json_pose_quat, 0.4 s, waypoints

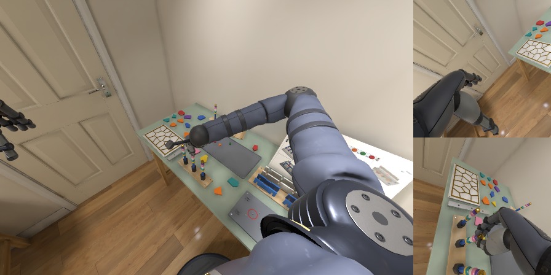R 521 -201 162, 0 0 -100, 98 -21 0, 4, tips 13 37 124, 24 53 125, 6 59 126, -10 43 56, -22 41 51. L 549 217 439, 0 0 -100, -100 0 0, 96, tips 15 12 123, 21 -106 124, 4 -106 125, -13 -107 122, -28 -104 102. Base. Head -31 44. Camera 121 -42 664, 62 -37 -69, -51 -86 0
{"right": {"position": [0.521, -0.201, 0.162], "rotation": [0.000, 0.776, 0.630, -0.002], "gripper": 0.004, "thumb": [0.013, 0.037, 0.124], "index": [0.024, 0.053, 0.125], "middle": [0.006, 0.059, 0.126], "ring": [-0.010, 0.043, 0.056], "little": [-0.022, 0.041, 0.051]}, "left": {"position": [0.549, 0.217, 0.439], "rotation": [0.001, 0.707, -0.707, 0.000], "gripper": 0.096, "thumb": [0.015, 0.012, 0.123], "index": [0.021, -0.106, 0.124], "middle": [0.004, -0.106, 0.125], "ring": [-0.013, -0.107, 0.122], "little": [-0.028, -0.104, 0.102]}, "base": [0.000, 0.000, 0.000], "head": [-0.538, 0.759]}

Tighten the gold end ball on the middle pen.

{"right": {"rotation": [0.000, 0.869, 0.495, -0.002], "gripper": 0.000, "thumb": [0.018, 0.050, 0.120], "index": [0.023, 0.049, 0.124], "middle": [0.005, 0.048, 0.121], "little": [-0.021, 0.041, 0.052]}, "head": [-0.535, 0.760]}
